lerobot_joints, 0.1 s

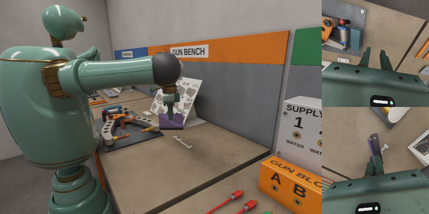R joints 102 43 -102 106 120 -97 130, 466 -193 986, 1 0 -100, 60 80 0, 4. L joints 118 104 -91 131 152 -138 81, 273 450 1089, 0 0 -100, -1 100 0, 28. Torso joints 342. Base. Camera 68 -863 1287, 44 85 -30, 88 -48 -6
{"right_j1.pos": 101.9, "right_j2.pos": 42.9, "right_j3.pos": -101.7, "right_j4.pos": 106.5, "right_j5.pos": 120.5, "right_j6.pos": -97.3, "right_j7.pos": 129.9, "right_grip.pos": 3, "left_j1.pos": 118.0, "left_j2.pos": 104.2, "left_j3.pos": -91.1, "left_j4.pos": 130.5, "left_j5.pos": 151.6, "left_j6.pos": -138.2, "left_j7.pos": 80.9, "left_grip.pos": 25, "t1.pos": 341.9, "forward.pos": 0.0, "left.pos": 0.0, "turn_left.pos": 0.0}

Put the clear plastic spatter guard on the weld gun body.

{"right_j1.pos": 102.6, "right_j2.pos": 38.5, "right_j3.pos": -101.3, "right_j4.pos": 112.1, "right_j5.pos": 121.1, "right_j6.pos": -97.5, "right_j7.pos": 130.5, "right_grip.pos": 0, "left_j1.pos": 118.0, "left_j2.pos": 104.2, "left_j3.pos": -91.1, "left_j4.pos": 130.5, "left_j5.pos": 151.5, "left_j6.pos": -138.2, "left_j7.pos": 80.8, "left_grip.pos": 25, "t1.pos": 342.0, "forward.pos": 0.0, "left.pos": 0.0, "turn_left.pos": 0.0}
